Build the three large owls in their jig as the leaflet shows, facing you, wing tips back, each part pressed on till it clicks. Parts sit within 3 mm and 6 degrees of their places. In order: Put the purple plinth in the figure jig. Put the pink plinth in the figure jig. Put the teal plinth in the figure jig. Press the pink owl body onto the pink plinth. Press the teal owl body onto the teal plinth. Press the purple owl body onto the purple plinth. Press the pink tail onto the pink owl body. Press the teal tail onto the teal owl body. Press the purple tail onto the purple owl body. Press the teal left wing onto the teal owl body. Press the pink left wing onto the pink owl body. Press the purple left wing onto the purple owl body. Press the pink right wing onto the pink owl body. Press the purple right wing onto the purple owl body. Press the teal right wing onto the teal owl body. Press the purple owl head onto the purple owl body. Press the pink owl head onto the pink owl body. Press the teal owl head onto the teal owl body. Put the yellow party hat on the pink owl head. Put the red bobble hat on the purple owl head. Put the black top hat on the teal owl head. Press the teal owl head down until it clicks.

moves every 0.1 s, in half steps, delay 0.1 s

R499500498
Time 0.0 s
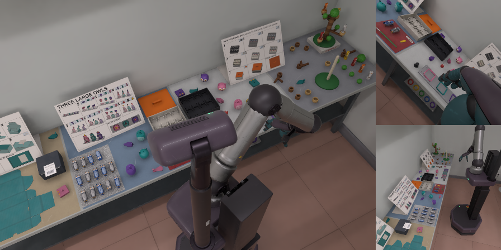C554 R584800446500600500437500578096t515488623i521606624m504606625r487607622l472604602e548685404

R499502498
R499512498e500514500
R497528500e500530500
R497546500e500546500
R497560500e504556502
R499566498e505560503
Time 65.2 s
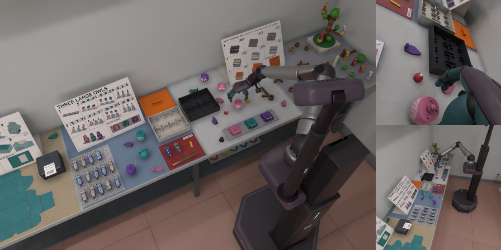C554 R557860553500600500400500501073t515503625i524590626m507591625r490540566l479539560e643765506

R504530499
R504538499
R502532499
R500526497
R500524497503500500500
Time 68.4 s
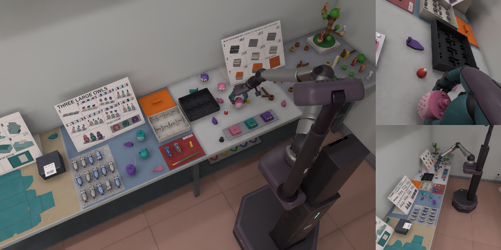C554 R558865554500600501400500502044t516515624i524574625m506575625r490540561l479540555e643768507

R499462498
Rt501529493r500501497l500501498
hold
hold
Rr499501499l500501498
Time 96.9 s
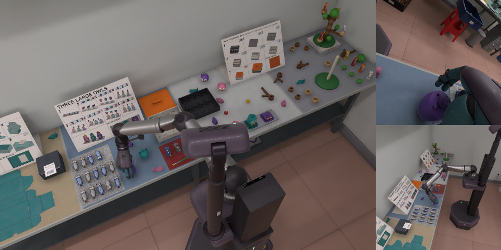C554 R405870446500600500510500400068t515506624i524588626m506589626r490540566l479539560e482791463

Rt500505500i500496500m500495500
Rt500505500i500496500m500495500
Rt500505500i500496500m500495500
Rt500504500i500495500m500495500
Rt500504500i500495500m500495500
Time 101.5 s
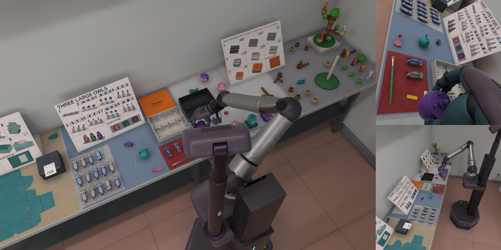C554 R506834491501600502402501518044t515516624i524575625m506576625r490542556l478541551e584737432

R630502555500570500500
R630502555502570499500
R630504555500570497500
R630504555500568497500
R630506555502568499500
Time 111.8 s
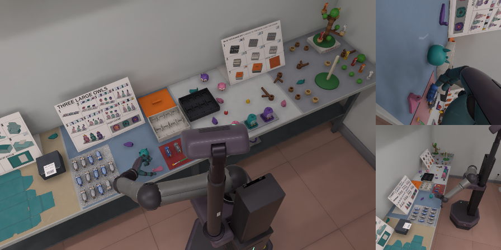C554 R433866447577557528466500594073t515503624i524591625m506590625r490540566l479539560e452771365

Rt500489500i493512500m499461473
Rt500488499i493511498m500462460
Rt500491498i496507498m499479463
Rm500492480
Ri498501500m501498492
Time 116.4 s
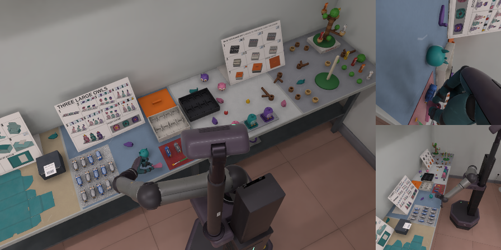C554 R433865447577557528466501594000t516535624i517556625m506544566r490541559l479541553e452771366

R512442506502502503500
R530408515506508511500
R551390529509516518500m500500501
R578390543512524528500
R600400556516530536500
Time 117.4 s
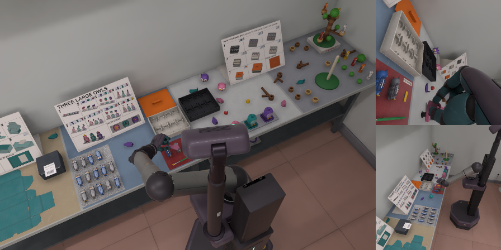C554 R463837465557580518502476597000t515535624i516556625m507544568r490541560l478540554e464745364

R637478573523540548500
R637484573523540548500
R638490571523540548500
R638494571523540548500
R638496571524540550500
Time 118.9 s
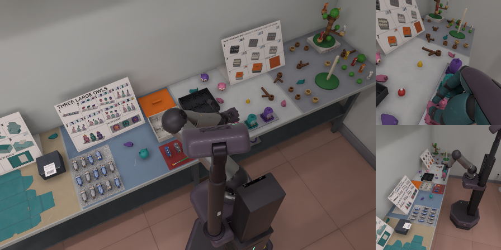C554 R539841508486589543589492545000t515535624i516555625m507544566r490542559l478541553e475736425

R556578525511516520500e538554603
R529570510e510556571
R511546501e497542538
R503524498t501505499
Rt500504499i500496499m500500501r500500501
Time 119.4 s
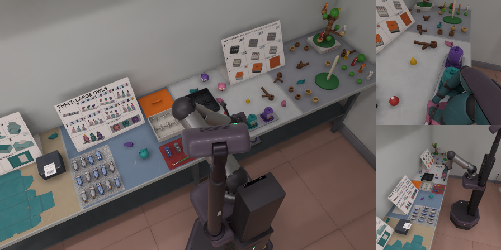C554 R547854513481585550593500537000t515535624i516555625m507544566r490542558l478541553e483745445

Rl501499501
Rm500500502
Rr500499501
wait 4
R502504499500502497500
R500506500t501505499
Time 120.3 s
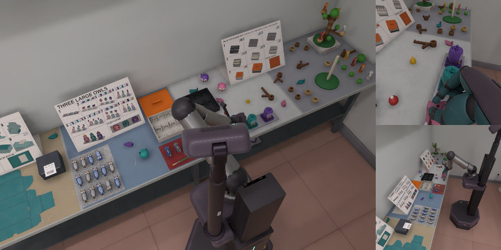C554 R547854513481585549593500536000t515535624i516555625m507544568r490541560l479540554e483746446

R500508500
R500506500i501495498m500500499
R502508499r500501500
R502508499
R503508500
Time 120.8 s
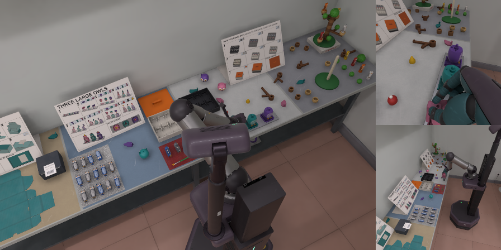C554 R547856513482585550593499536000t515535624i516555625m507544567r490541560l479540554e481749446

R503506500
R503506500
R502506499
R502504499
hold
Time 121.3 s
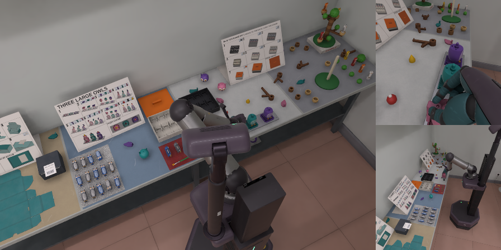C554 R547858513482585550593499536000t515535624i516555625m507544567r490542560l479540554e481750447

hold
Rt500504499i500497499
Rt500501500i500499500
Rt500499500i500501500
Rt500497500i500503500
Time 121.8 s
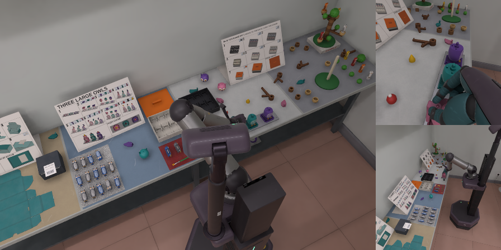C554 R547858513482585550593499536000t516535624i516556625m507544567r490542560l479540554e481750447

Rt500496500i500503500
hold
hold
hold
R502498499502500499500
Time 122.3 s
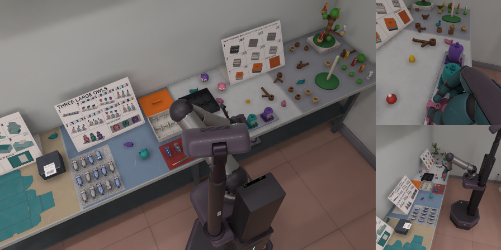C554 R547858513482585550593499536005t516531624i516558625m507544567r490542560l479540554e481750447

R502496499504498502500
R499496498509498505500i500501500
Rt499501500i499502500m500499503r500500502l500500502
Ri499503500m500500505l500498503
Rm500500505
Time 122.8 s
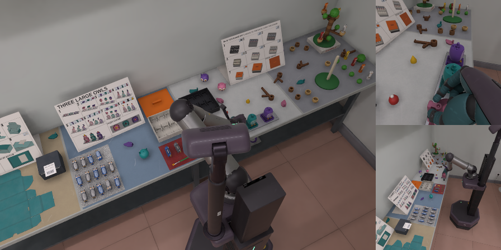C554 R547857513480583553593499536006t515531624i516560625m507543569r490542561l479540555e481751448

R502498499501500502500m500499503r500500502l501499503
Rm499500502r500500502
Rm499500502r500500502
Rt500505500i500496500r500499503l500501501
R504500499
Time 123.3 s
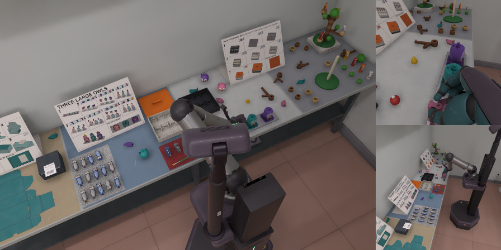C554 R547857513480582553593499536006t515532624i515562625m506543574r490542564l479538559e481750448

R504500499500500503500t500505500i500496500
Rt500505500i500496500
Rt500500499i501495500
R502500499t500505498i500496498r500500499
R502502499t501510497i502492497m500500497r500500497l500500498
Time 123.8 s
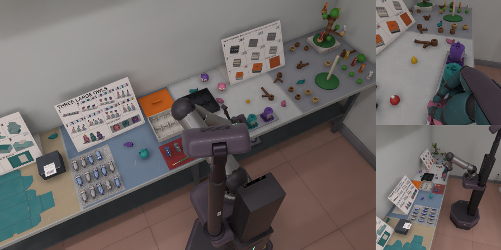C554 R547857513479582553593501536000t515535625i516557626m506543574r490541566l479539559e482750449

R502504499t502515495i502490495
R502504499m501500497r500500497l501500497
R502504499i501489496m501500497r500500497
R502504499t501512496m500500497l501501498
Rm500500497r500500497l500500498
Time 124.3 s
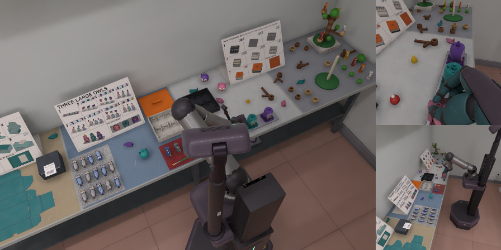C554 R547858513479582553593501536000t516538624i516557625m507544570r490541562l479539556e482750449

hold
Rm500500497r500500497l500500498
hold
Rm500500497r500501497l500501498
Rt500509497i501491497r500501499
R502500499t500503499i500497499m500500501r500500501l500500501
R502498499t500499500i500501500
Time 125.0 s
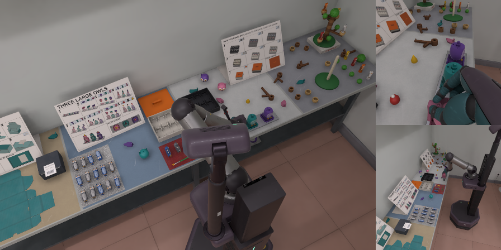C554 R547858513479582553593501536000t516537624i516556625m507544565r490541557l478540552e482750449

R502494499t500497500i499503500
R502490499t500497500i499504500
hold
Rt500498500i500502500m500500502r500500502l500500501
Rt500498500i500501500m500499503r500499504l500499503
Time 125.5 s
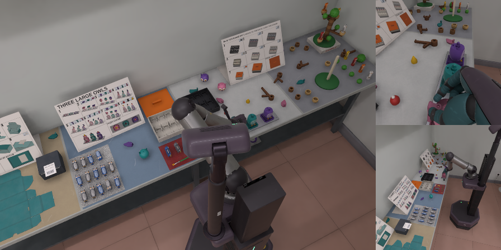C554 R547857513479582553593501536004t515533624i516561625m507544567r490541559l478540554e483749448

R502498499i500501500m500498504r500499504l500499504
Rm500499504r500500504l501499504
Rm500500502r500500502l501500502
R502484499t500499500i500502500m500500502r500500502l500500502
R502460499m500501502l500500501
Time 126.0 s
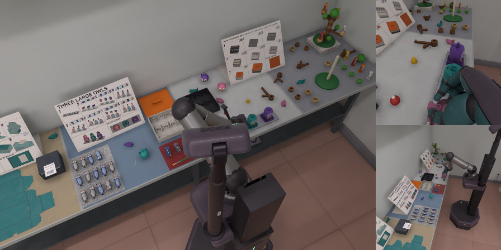C554 R547857513479582553593501536005t515532624i516562625m507542572r491540564l479539558e483749448

R502438499
R502432499t500499500
R502444499e513454464
R502466499e505474478
hold
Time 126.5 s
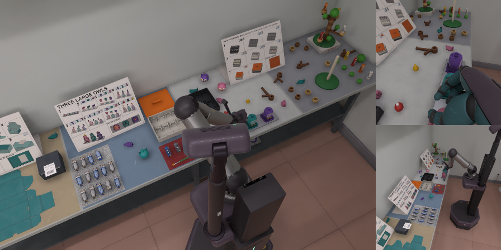C554 R547845513479582553593501536008t515531624i516563625m507543574r491540565l479539559e486738441

hold
R502498499r500500501
hold
B500499500
B502495500
B504486500
B508476500
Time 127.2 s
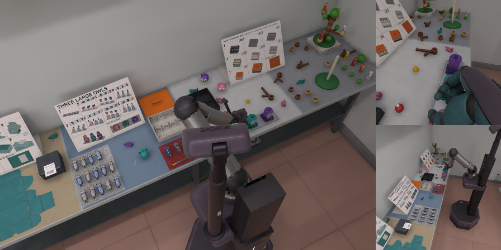C554 R548845513479582553593500536008t515531624i516563625m507543574r491540566l479539559e487738441

B511466500
B514457499
B516449499
B518443500
B519438500
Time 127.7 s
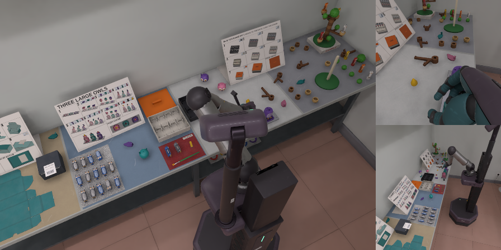C554 R562845527479582553593500536008t515531624i516563625m507543574r491540566l479539559e501738455

B521435499
B521433499
B522433500
B521434500
B520437499
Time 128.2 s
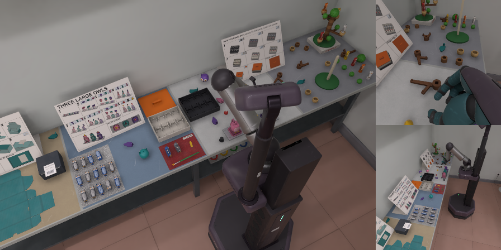C554 R589845551479582553593501536008t515531624i516563625m507543574r491540566l479539559e527738479

B518442499
B516448500
B514455500
B512464500
B509473500
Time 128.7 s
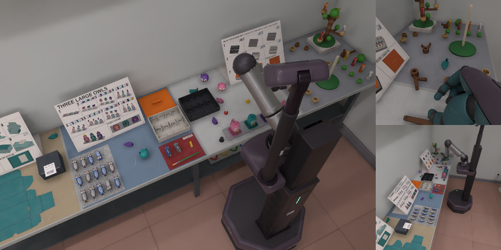C554 R612845572479582553593501536008t515531624i516563625m507543574r491540566l479539559e550738500

B505483500
hold
hold
hold
hold
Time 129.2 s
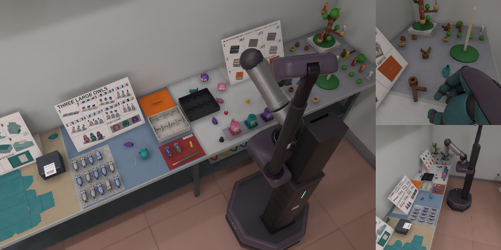C554 R618845577479582553593501536008t515531624i516563625m507543574r491540566l479539559e556738505

hold
hold
hold
R483498501500488497500
R463498504501476492500
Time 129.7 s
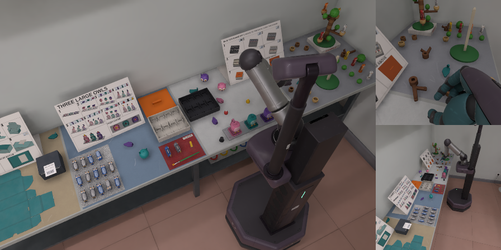C554 R617845577479582553593501536008t515531624i516563625m507543574r491540566l479539559e556738505

R434498507503458488500
R415500509503446482500
R398500512504434479500e462516481
R388500513503430478500e464518480
R383498514503426478500e469514481
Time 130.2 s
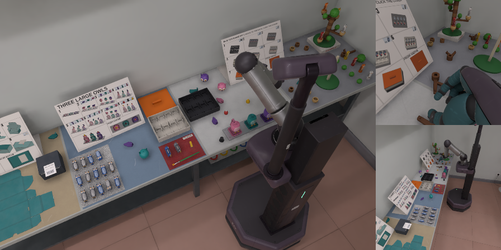C554 R600845579471584545573489568008t515531624i516563625m507543574r491540566l479539559e549740501

R380498513504426479500
R382496515505424478500
R380498516505424478500
R379498515504424476500e485508491
R379498515503424478500e487508493
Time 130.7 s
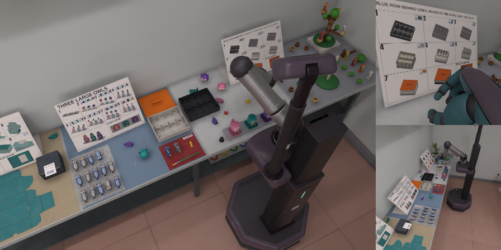C554 R575845582465589530526478594008t515531624i516563625m507543574r491540566l479539559e545742499

R379498515503424478500
R379498515503424478500
R379498515504426476500
R379498515505426478500e490514503
R378500513505426478500e487522506
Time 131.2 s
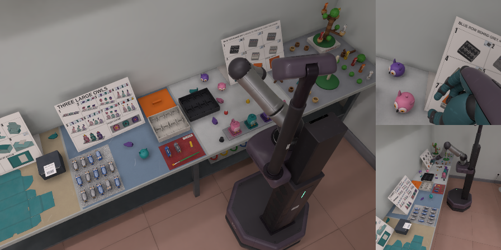C554 R552845584469594515476477594008t515531624i516563625m507543574r491540566l479539559e544743498

R378502513503424478500e483528511
R378506513503424478500e484534515
R379508515503426478500e482542519
R379514515504426476500e480552523
R378518513504426476500e478562527
